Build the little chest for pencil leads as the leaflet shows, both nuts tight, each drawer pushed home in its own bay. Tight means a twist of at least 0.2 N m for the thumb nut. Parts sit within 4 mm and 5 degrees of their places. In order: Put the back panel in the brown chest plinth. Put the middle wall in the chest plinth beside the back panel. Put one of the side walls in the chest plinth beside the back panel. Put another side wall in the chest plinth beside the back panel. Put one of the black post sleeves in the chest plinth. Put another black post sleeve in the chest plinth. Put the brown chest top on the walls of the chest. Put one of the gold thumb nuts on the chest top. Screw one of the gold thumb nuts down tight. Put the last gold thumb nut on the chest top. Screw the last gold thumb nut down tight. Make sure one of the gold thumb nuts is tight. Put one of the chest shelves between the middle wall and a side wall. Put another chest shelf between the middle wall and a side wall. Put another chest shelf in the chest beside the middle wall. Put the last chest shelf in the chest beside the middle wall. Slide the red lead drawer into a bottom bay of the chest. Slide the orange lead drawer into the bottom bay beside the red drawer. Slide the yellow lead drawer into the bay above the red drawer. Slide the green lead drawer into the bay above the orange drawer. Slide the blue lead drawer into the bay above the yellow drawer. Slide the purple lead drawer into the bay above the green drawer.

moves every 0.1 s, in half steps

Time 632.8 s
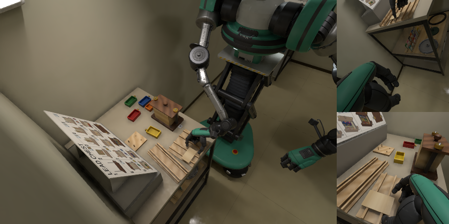C550 R512706359468586461422500563035t515512624i515581625m507544574r490540567l479539559e524630434 L615705334500600499598500518013t515467624i524439625m507439625r490460566l479461560e681643405

R500510502
R500518502500500498500
R500518502
R498514502
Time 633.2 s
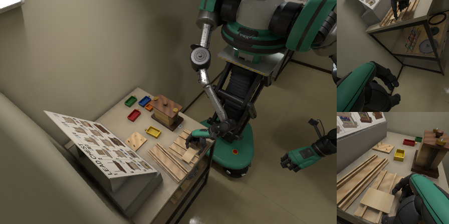C550 R512709359469587461422500563035t515512624i515581625m507544574r490540567l479539559e526631434 L615705334500600499598500518013t515467624i524439625m507439625r490460566l479461560e681643405

R498508502
hold
hold
R500500500t500506500i500495500
hold
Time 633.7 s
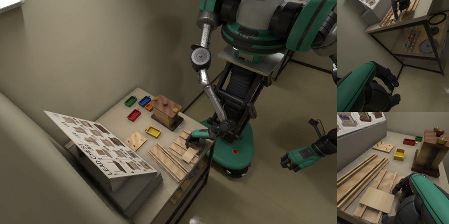C550 R512710359469587461422500563031t515515624i515579625m507544574r490540567l479539559e526632434 L615705334500600499598500518013t515467624i524439625m507439625r490460566l479461560e681643405

Rt500506500i500495500
Rt500504500i500495500
Rt500503500i500495500
Rt500501500i500498500r500500499
Rt501506499i501494499m500500498r500500498l500501499
